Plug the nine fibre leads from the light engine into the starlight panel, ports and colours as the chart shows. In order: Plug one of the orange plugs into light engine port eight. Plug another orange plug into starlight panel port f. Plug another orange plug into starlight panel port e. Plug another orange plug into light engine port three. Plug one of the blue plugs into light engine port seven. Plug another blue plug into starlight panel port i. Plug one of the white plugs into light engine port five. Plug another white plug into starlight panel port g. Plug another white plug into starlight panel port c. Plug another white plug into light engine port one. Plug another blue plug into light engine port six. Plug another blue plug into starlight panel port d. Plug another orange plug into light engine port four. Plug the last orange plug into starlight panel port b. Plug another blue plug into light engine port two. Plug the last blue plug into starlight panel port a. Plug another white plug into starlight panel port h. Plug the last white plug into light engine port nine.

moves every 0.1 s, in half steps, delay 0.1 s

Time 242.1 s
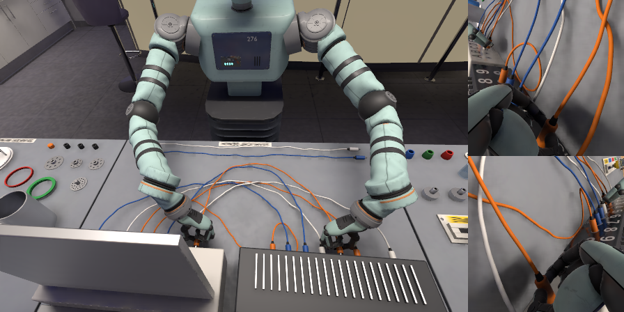C548 R467646308479590461598520493003t515528590i515549592m506538553e424605391 L555647301514589456598481492003t515472590i515451592m506462553e594602385

L498496504
Li500505497
L498496502
R498498502
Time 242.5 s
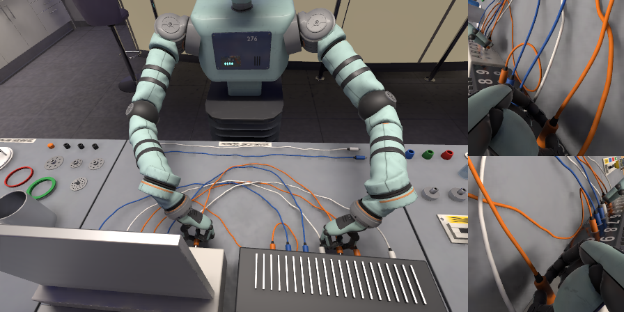C548 R466646308478590461598520493004t515527590i515549591m506538553e424605391 L555646302514589456598481492003t515473591i515451592m506462553e594602385

L498494502
R498496504
hold
L498496502
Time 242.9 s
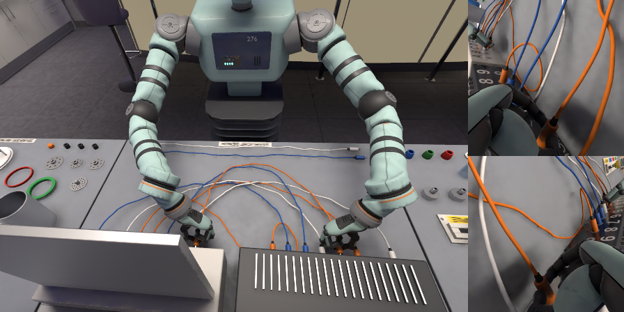C548 R466646309478590461598520493004t515527590i515549591m506538553e424605392 L555646301514589456598481492004t515473591i515451592m506462553e594602385

hold
L498496502502500500500t501493497i502507496
L496496500508500499500
L496496496512500497500
L495496494514500497500
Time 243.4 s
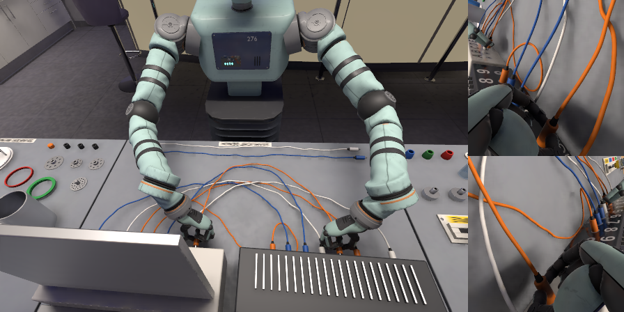C548 R466646309478590461598520493004t515527590i515549591m506538553e424605392 L555646301514591460598481491003t515473591i516451592m506462553e590600383

L496496496510500499500
Lt501492497i500508496
L498496498t501491496i500509495
L498496496t502489495i501510494
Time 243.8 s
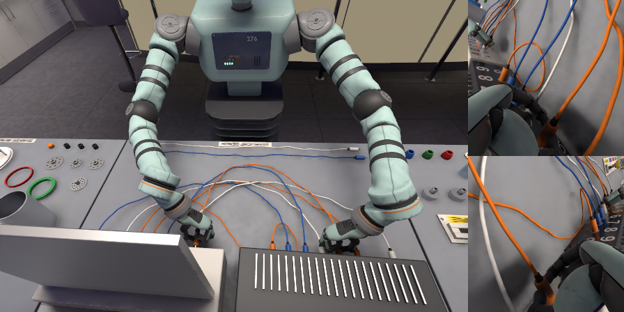C548 R466646309478590461598520493004t515527590i515549591m506538553e424605391 L554646300514593465598481490003t515473591i516452591m506462553e587599381

L496498496t501487494i502511493
L496498498t501486493i502512492
L498496498t501484492i501513491
L496496498
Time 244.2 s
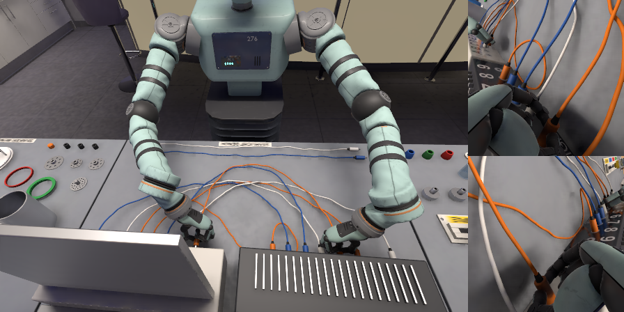C548 R466646309478590461598520493004t515527590i515549591m506538553e424605391 L554646299514593465598481490003t516473590i518452591m506462553e585598380

L496498498t501485492
hold
hold
L498496502500500500500
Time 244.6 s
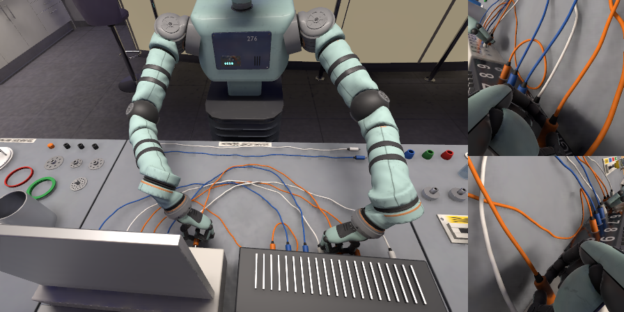C548 R466646309478590461598520493004t515527590i515549591m506538553e424605391 L554646299514593465598481490002t516472590i515452591m506462553e585598379

hold
hold
hold
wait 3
L502496502
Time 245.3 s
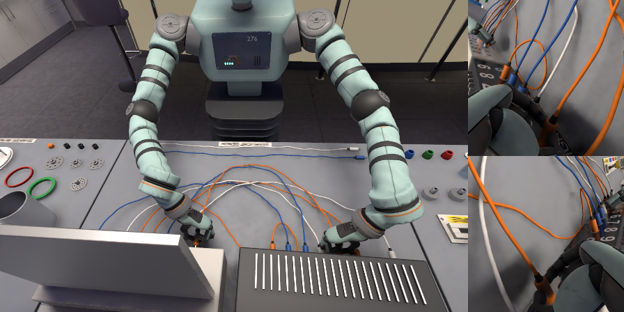C548 R466646309478590461598520493004t515527590i515549591m506538553e424605391 L554646299514593465598481490002t516472590i515452591m506462553e585598380

hold
L502496500
L502496498
hold
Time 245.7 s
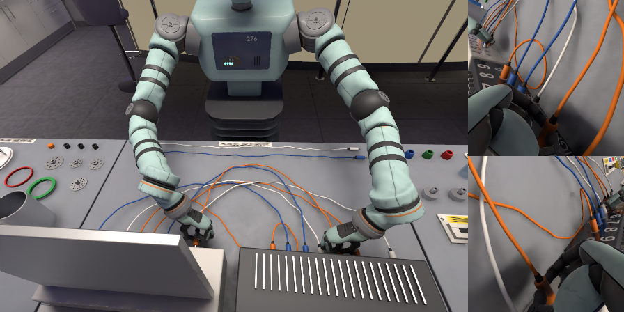C548 R466646309478590461598520493004t515527590i515549591m506538553e424605391 L554646299514593466598481490002t516472590i515452591m506462553e585598379

L500496498
L500496496
L499496494
L499496494
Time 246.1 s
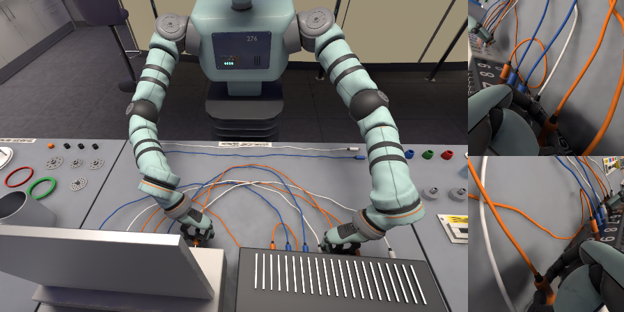C548 R466646309478590461598520493004t515527590i515549591m506538553e424605391 L554646298514593465598481489002t516472590i515452591m506462553e583597379

L501496494
L501496494
L499498494t499486494i503514491
L499498494
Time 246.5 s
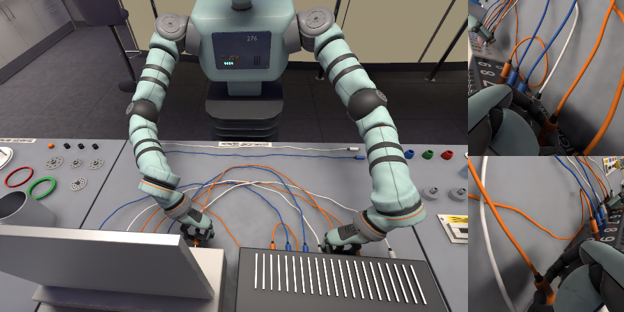C548 R466646309478590461598520493004t515527590i515549591m506538553e424605391 L554646297514593465598481489002t517472590i515452591m506462553e582596378

L499498494
L499498494
hold
hold
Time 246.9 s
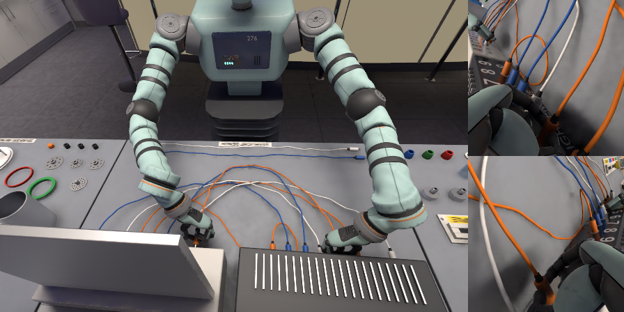C548 R466646309478590461598520493004t515527590i515549591m506538553e424605391 L554646297514593465598481489002t516472590i516452591m506462553e581596377

L500498498
L500498504
L499498506
L499496508
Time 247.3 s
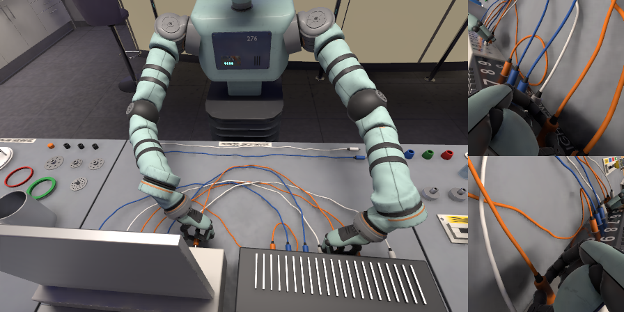C548 R466646308478590461598520493004t515527590i515549591m506538553e424605391 L554646297514593465598481490002t515472590i516452591m506462553e583597378

L499496510500500498500
hold
L499498508t502487493i503513491
Lt502486492i503514490
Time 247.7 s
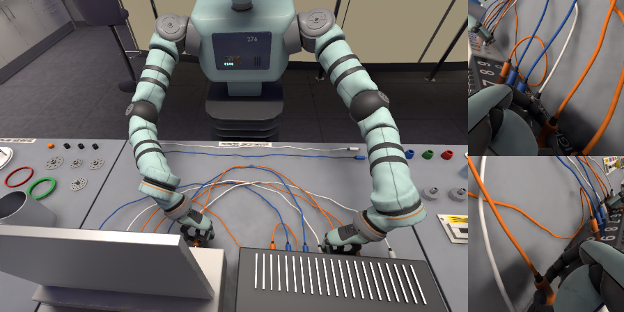C548 R466646308478590461598520493004t515527590i515549591m506538553e424605391 L554646298515593465598481490002t514472590i515452592m506462553e584597379

hold
Lt502486493
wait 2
Rt500507497i501494497
R498496500504504500500
R500494498506506499500t501508497i502493497
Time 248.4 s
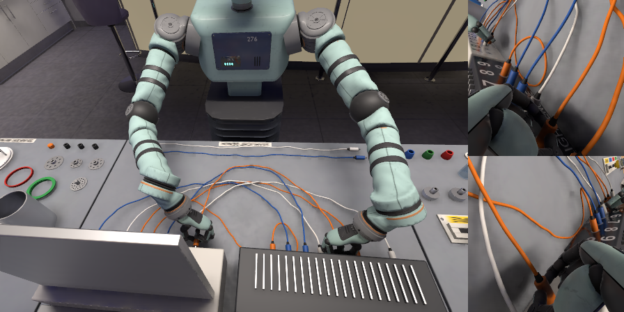C548 R466646308478590463598520492004t515527590i515549591m506538553e424604391 L554646298514593466598481490002t514472590i515452592m506462553e584597379

R502494496506504499500
R499494494
R500496498500502500500
R498496500
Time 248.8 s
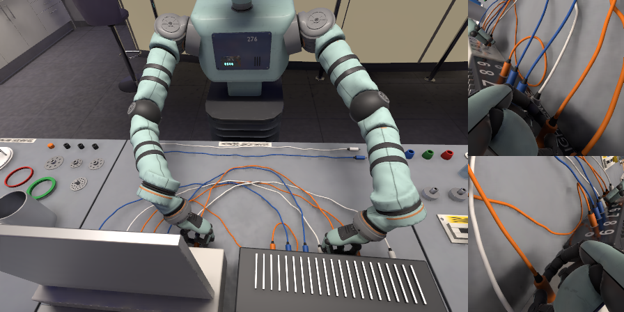C548 R466646306477591466597520490003t515528590i517549592m506538553e427602389 L554646298514593466598481490002t514472590i515452592m506462553e584597379

R498494500
R498494500
R498494500
R498496500i500492495
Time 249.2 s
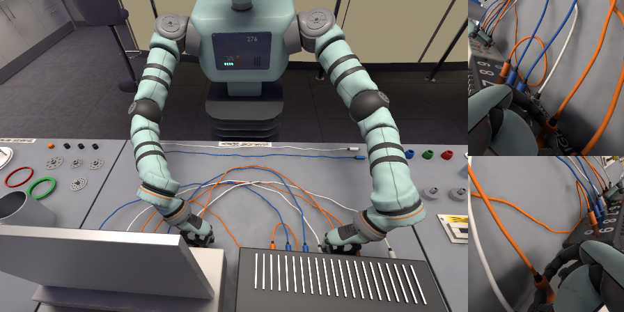C548 R466646306477591466597521490003t515528590i517549592m506538553e428602389 L554646298514593466598481490002t514472590i515452592m506462553e584597379

R498496498t501509496i500490494
Rt501508497i500492495
Rt501509496i501491495
Rt501511495i502489494 L499496506
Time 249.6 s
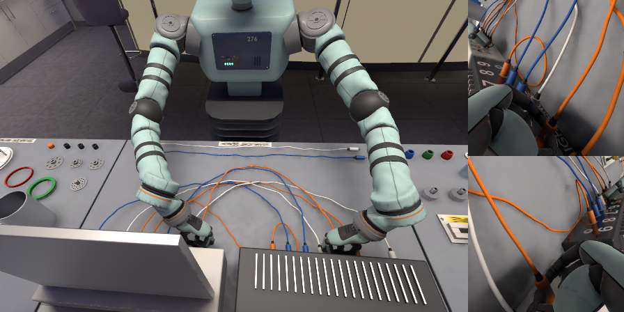C548 R466646305477591466597521490003t516528590i515549591m506538553e429601389 L554646298514593466598481490002t514472590i515452592m506462553e584597379

Rt501512494i503488493
Rt501514494i503487492
Rt501515493i503485491
R496494502
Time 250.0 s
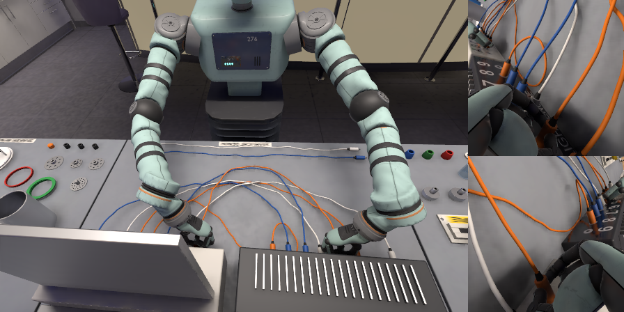C548 R466646305477591466597521490003t516528590i515549592m506538553e429601389 L554646298515593466598481490002t514472590i515452592m506462553e584597379

hold
Ri503485490
R496496500
R496496498
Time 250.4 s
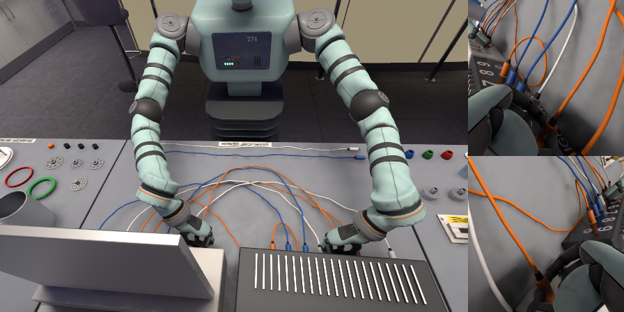C548 R466646305477591466597521490002t516529590i516549592m506538553e429601389 L554646298515593466598481490002t514472590i515452592m506462553e584597379

R498494498
R498496498
R496496496
R496496496
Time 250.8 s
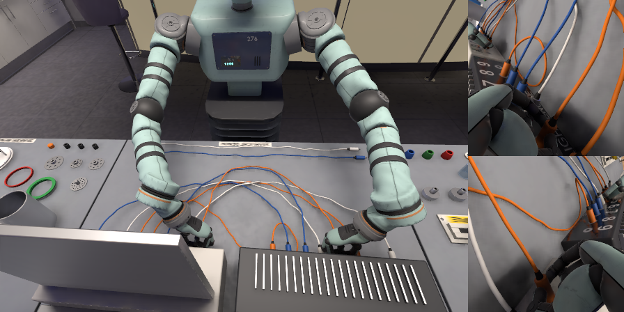C548 R466646304477591466597521490002t516529590i515549592m506538553e430600388 L554646298515593466598481490002t514472590i515452592m506462553e584597379

R496496496
R496496496
R496496496
hold
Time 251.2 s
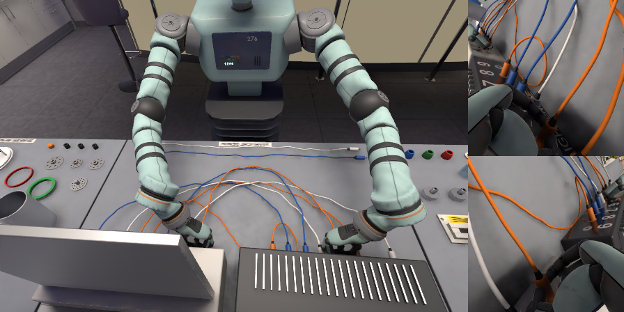C548 R466646303477591466597521490002t516529590i515549592m506538553e431600388 L554646298515593466598481490002t514472590i515452592m506462553e584597379

R496496498 Lt504486493
R496496496
hold
hold
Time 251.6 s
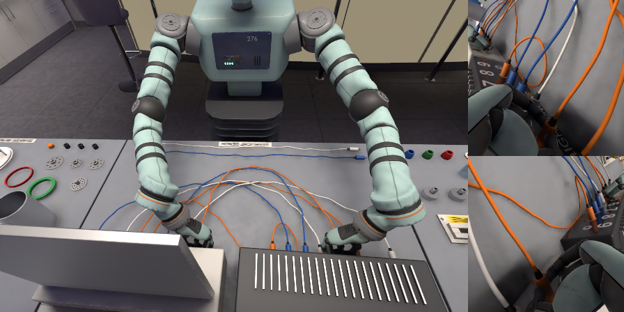C548 R466646303477591466597521490002t517529590i515549591m506538553e432599387 L554646298515593466598481490002t514472590i515452592m506462553e583597379

R496496502
R497496506
R497496510
R497496510
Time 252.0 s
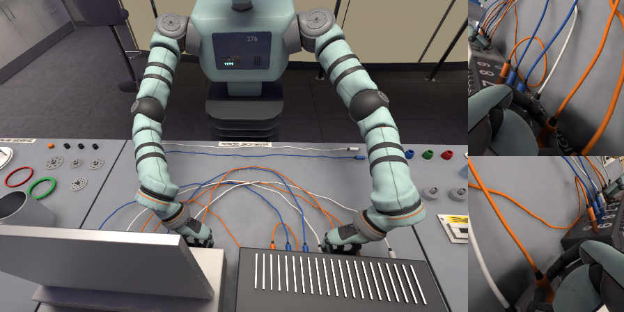C548 R466646304477591465597521490002t516529590i515549592m506538553e430600388 L554646298514593466598481490002t515472590i515452592m506462553e584597379

R499496510t500512495i503486491
Rt501513494i503485490
Rt501514493
Rt502514493i503485489
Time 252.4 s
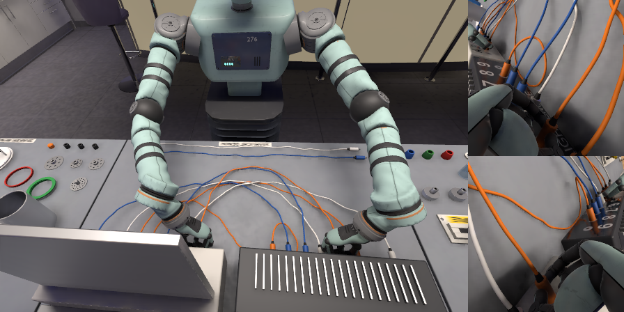C548 R466646304477591466597520490002t514529590i516549592m506538553e429601388 L554646298514593466598481489002t515472590i515452592m506462553e584597379

hold
hold
hold
R499496506
hold
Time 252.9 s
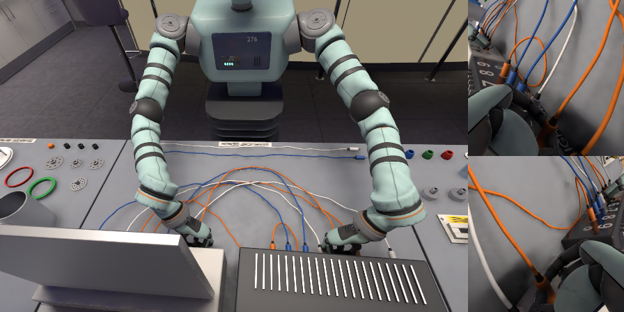C548 R466646304477591466597520490002t514529590i516549592m506538553e429600388 L554646298514593466598481489002t515472590i515452592m506462553e584597379

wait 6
Rt502510495i502489493 Lt502490496i502510494
Rt500503499i500496498 Lt501497499i501503498
R501494508t500499500i500501500 Lt500501500i500499500
Rt500499500 L497496506t500501500i500499500
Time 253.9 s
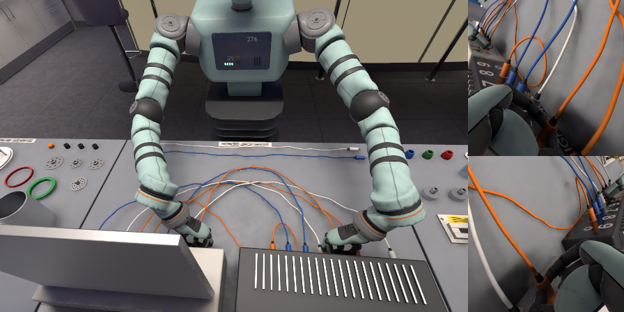C548 R466646304477591466597521490003t514528591i515549592m506538553e429601388 L554646298514593466598481490003t515473591i515451592m506462553e584597379

Rt500498500i500502500 Lt500502500i500498500
Rt500498500i500502500 Lt500502500i500497500
hold
Lt500501499i499497499
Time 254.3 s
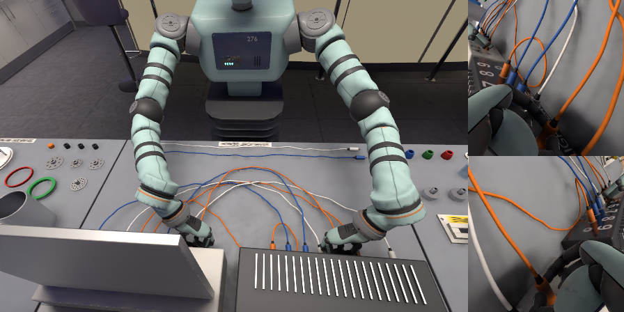C548 R466646305477591466597521490007t513525591i515552592m506538553e429601388 L554646298515593465598481490007t514475591i515450592m506462553e584597379

Ri500502500m500499502 Li499497500
R498496504t501500500m500499505 L496496504t500499499
R500494504m500498506 L496492504i499497501
R501488508m500499506 L495486507
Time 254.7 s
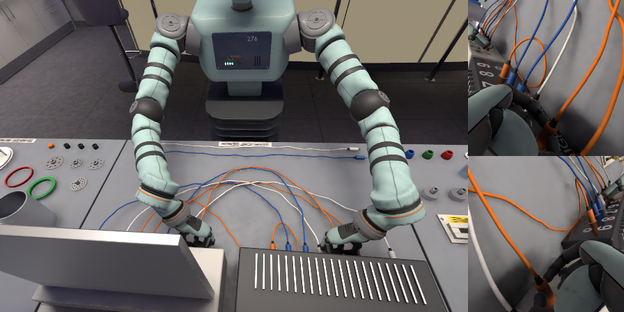C548 R466646305477591466597521490008t514525591i515554592m506537556e429601388 L554646298514593465598481490008t514476590i515449591m506462553e585597379

R503480512m500500505 L493480509i500497501
R503476514 L495474513
R503474512 L497472514
R503482508 L499482510m500501503
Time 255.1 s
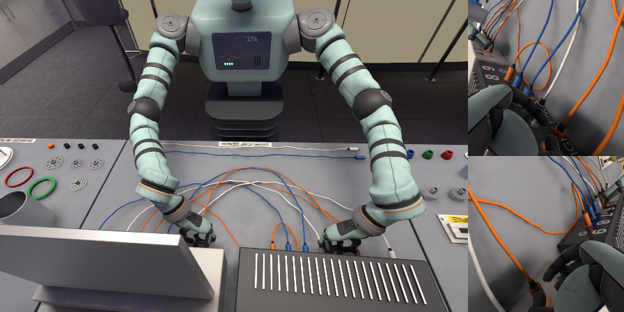C548 R467642306477591466597521490008t514525591i515554592m506537561e427600389 L553642300515593465598481490008t514475590i515446592m506462553e588597380

Lm500501506
L498496502t501500501i500501500m500502506
Rm500500501 Lm500500505
R498494504 L498494504t500500501m500500504
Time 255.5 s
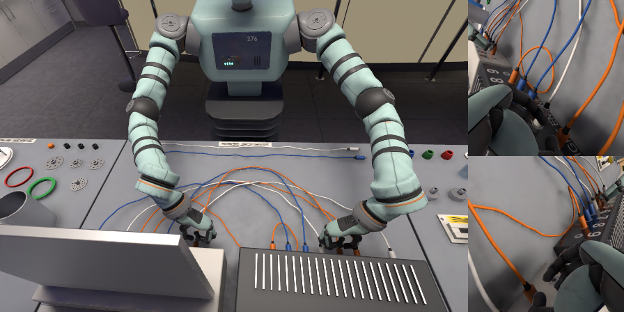C548 R467641307477591466597520490008t514525591i515554592m506537562e427600389 L553641300515593465598481490007t515475590i515446592m506464559e588597380

R500480502e514484499 L500480504e486492499
R500462502e522466502 L500462504498500500500e476476502
R500450504e527454505 L500452504e470462503
R499452506e527454505 L499452506e468458501
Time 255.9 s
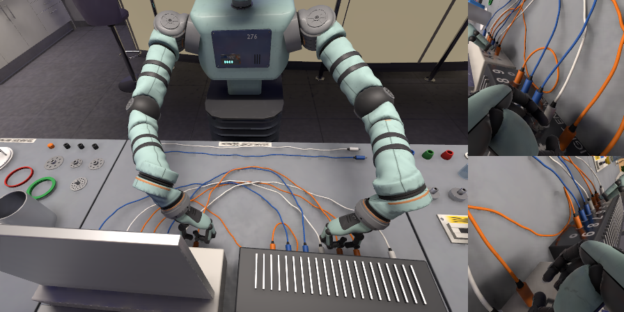C548 R467635306477591466597520490008t514525591i515554592m506537563e429594389 L554635300514592465598481490007t514475591i515447592m506464562e585592381

R499460506e527456505 L498458504e468460499
R498472502e529458505 L498472502e466460499
L498490502502500500500
R500498504500500500500
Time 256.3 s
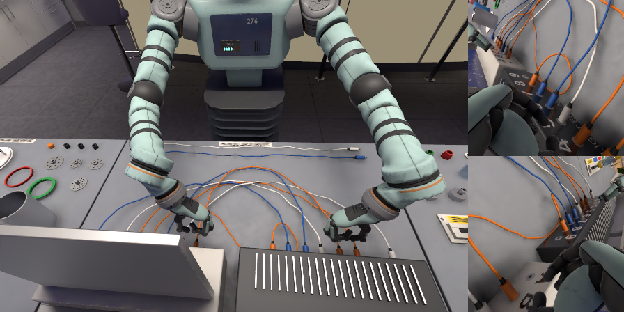C548 R467628306478591466597520490008t514525591i515554592m506537563e434586391 L554628300514593465598481490007t514475591i515447592m506464562e580585382

hold
L498494502
R498494502
R497494506t500498499i499502499 L501494506498498500500t500502500i499497500
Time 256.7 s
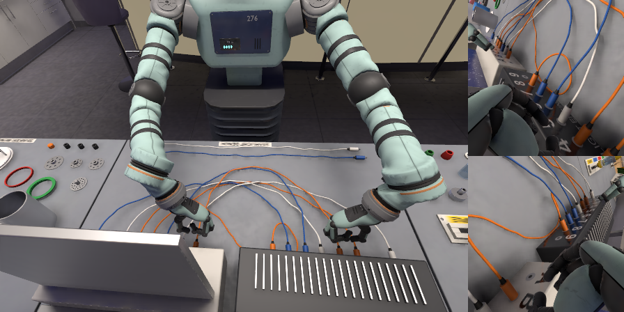C548 R467629306477591466597520490008t514525591i515554592m506537563e434587391 L554629300514593466598481489007t514475591i515447592m506464562e580585381

R490496519498506500500 L508494515498492500500e511520513
R481498532498516498500t500498500 L513494529498486500500
R476498541498520498500e459544530 L518496538496480500500
R472500545498522498500 L520498542496478500500
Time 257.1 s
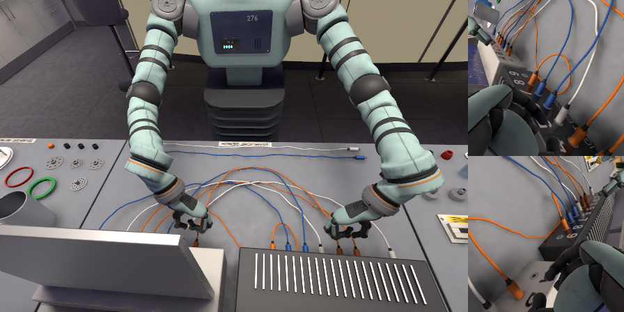C548 R464628311475591467596520482011t514523590i514556591m506537563e426594396 L556628304517592465598481498010t514477591i514444592m506464562e588593387

R469500549496524498500 L523500544498476502500
R463502552496526498500 L523502546498474502500
R459506556498528498500 L523504548496472502500
R460506560498528498500 L525504550496472502500
